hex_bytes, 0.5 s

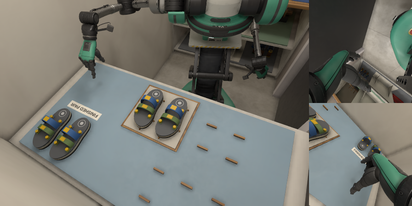R -336 614 657, 1 100 3, -30 3 -95, 65, tips 15 -10 124, 15 96 126, 6 44 74, -10 40 66, -21 39 59. L 545 943 872, -5 61 79, -72 -57 39, 96, tips 15 12 123, 21 -106 124, 4 -106 125, -13 -107 122, -28 -104 102. Base. Camera 1596, -8 81 58, 99 10 0

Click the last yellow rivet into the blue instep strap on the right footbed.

BA1AEF7EA8B88148846B18028588078007B780280080180480180080A7FC809813800800800800800800000800800800800800800800800800800800800800800800800800800
